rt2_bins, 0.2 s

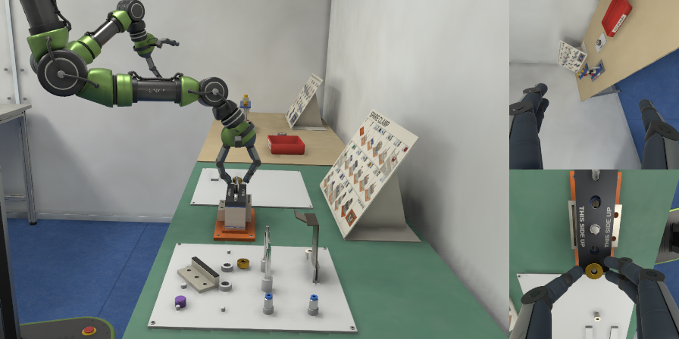R 583 -221 913, 0 0 -100, -99 15 0, 30, tips 0 -25 145, 12 23 146, -12 23 146. L 469 490 1170, 71 50 -50, -41 -28 -87, 126, tips 0 75 145, 12 -74 147, -12 -74 147. Base. Camera 297 -1366 1282, 27 92 -28, 96 -27 4

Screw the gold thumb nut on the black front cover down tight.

0 128 128 129 128 128 128 203 128 131 128 128 125 128 128 125 128 128 128 128 128 128 128 0 128 128 128 128 128 128 128 128 128 128 128 128
